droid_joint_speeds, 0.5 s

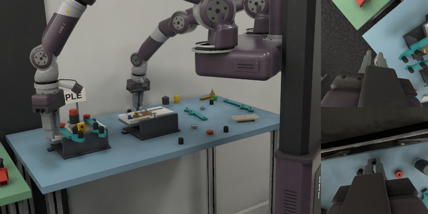R joints -1 94 2 35 -9 37 35, 645 -199 30, 20 -10 -98, -45 -89 0, 12. L joints 37 55 18 71 -1 34 -21, 444 480 141, 1 1 -100, 28 -96 -1, 21. Torso joints 903. Base. Camera -457 1250 527, 54 -80 -27, -84 -55 -5

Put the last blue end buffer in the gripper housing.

[-0.12, -0.78, 0.46, 0.74, -0.26, -0.34, 0.74, 1.00, 0.00, 0.00, 0.00, 0.00, 0.00, 0.00, 0.00, 0.78, 0.000, 0.000, 0.000, 0.000]
